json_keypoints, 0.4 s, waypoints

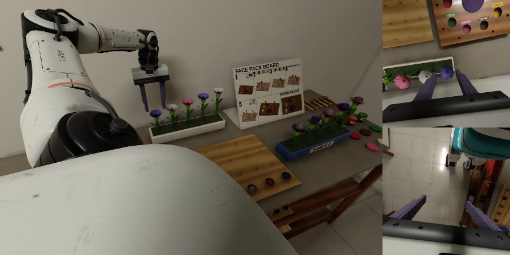R 331 -169 373, 0 0 -100, 0 100 0, 128. L 198 746 183, 0 0 -100, -100 2 0, 60. Base. Head 69 39. Camera 101 80 603, 28 72 -63, 93 -36 0
{"right": {"points": [331.2, -169.4, 492.6, 331.2, -243.3, 372.5, 331.2, -95.3, 372.7]}, "left": {"points": [198.2, 745.5, 302.6, 158.5, 746.6, 182.6, 238.2, 745.2, 182.6]}, "base": [0.0, 0.0, 0.000], "head": [1.201, 0.680]}

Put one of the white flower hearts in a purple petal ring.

{"right": {"points": [331.4, -169.6, 492.5, 331.4, -243.5, 372.4, 331.4, -95.5, 372.6]}, "left": {"points": [215.8, 666.3, 304.1, 184.2, 666.5, 184.2, 246.9, 665.9, 184.1]}, "base": [0.2, 0.0, 0.000]}
